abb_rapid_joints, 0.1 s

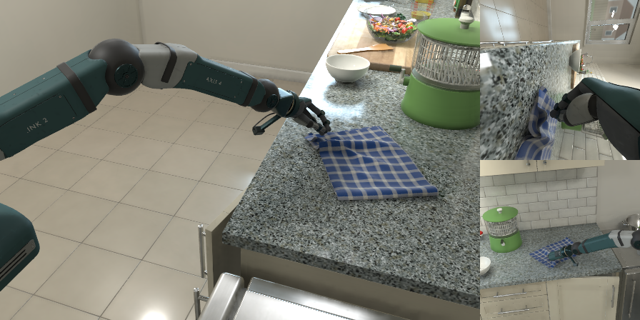R joints 36 63 55 0 -57, 724 -512 951, 14 -72 -68, 99 10 9, 0, tips 13 50 122, 21 46 124, 3 50 125. Torso joints 631. Camera -310 -640 1523, 79 27 -55, 33 -94 1
MoveAbsJ [36.3,63.5,55.4,0.2,-56.8], vmax, fine, tool0;
g_MoveTo 0.0;
Set_thumb [12.6,50.3,121.9];
Set_index [21.4,46.0,123.8];
Set_middle [2.9,50.3,125.1];
Set_torso [630.7];

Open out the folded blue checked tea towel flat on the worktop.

MoveAbsJ [36.3,60.8,61.0,-3.8,-56.9], vmax, fine, tool0;
Set_thumb [15.7,41.3,122.9];
Set_index [21.4,55.0,124.8];
Set_middle [2.9,58.3,125.1];
